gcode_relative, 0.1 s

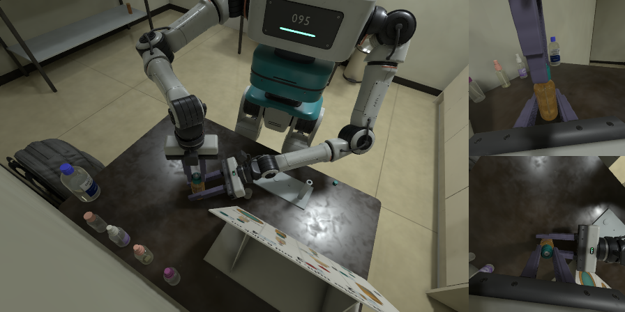R 525 -139 114, 0 0 -100, -43 90 1, 29. L 538 -156 36, 54 -79 -31, -82 -57 0, 41. Base. Camera 828 73 695, -58 -19 -79, -38 92 6

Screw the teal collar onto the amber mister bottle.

T1 G91 G1 X-0.7 Y0.0 Z-0.5 A0.0 B0.0 C0.0 S25.5
T2 G91 G1 X0.0 Y0.0 Z0.0 A0.0 B0.0 C0.0 S35.5
